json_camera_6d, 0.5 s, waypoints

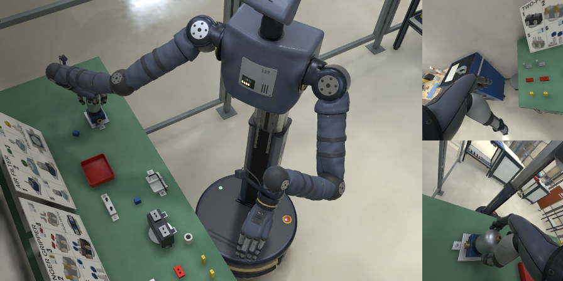R -486 -160 2043, -2 60 80, 99 -9 9, 60, tips 16 9 125, 24 84 126, 6 85 125, -10 40 66, -21 39 60. L 112 289 1478, -2 60 80, 48 -70 53, 96, tips 15 12 123, 21 -106 124, 4 -106 125, -13 -107 122, -28 -104 102. Base. Camera 1658, 2 -60 -80
{"right": {"position": [-0.486, -0.160, 2.043], "rotation": [-0.126, -0.795, 0.593, 0.992, -0.086, 0.094], "gripper": 0.060, "thumb": [0.016, 0.009, 0.125], "index": [0.024, 0.084, 0.126], "middle": [0.006, 0.085, 0.125], "ring": [-0.010, 0.040, 0.066], "little": [-0.021, 0.039, 0.060]}, "left": {"position": [0.112, 0.289, 1.478], "rotation": [-0.877, -0.396, 0.272, 0.480, -0.697, 0.533], "gripper": 0.096, "thumb": [0.015, 0.012, 0.123], "index": [0.021, -0.106, 0.124], "middle": [0.004, -0.106, 0.125], "ring": [-0.013, -0.107, 0.122], "little": [-0.028, -0.104, 0.102]}, "base": [0.000, 0.000, 0.000]}

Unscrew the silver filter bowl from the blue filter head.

{"right": {"position": [-0.486, -0.160, 2.041], "rotation": [0.040, -0.799, 0.600, 0.999, 0.046, -0.005], "gripper": 0.060, "thumb": [0.015, 0.009, 0.125], "index": [0.024, 0.084, 0.126], "middle": [0.006, 0.085, 0.125], "ring": [-0.010, 0.040, 0.066], "little": [-0.021, 0.040, 0.060]}, "left": {"position": [0.112, 0.289, 1.477], "rotation": [-0.877, -0.396, 0.272, 0.480, -0.697, 0.533], "gripper": 0.096, "thumb": [0.015, 0.012, 0.123], "index": [0.021, -0.106, 0.124], "middle": [0.004, -0.106, 0.125], "ring": [-0.013, -0.107, 0.122], "little": [-0.028, -0.104, 0.102]}, "base": [0.000, 0.000, 0.000]}
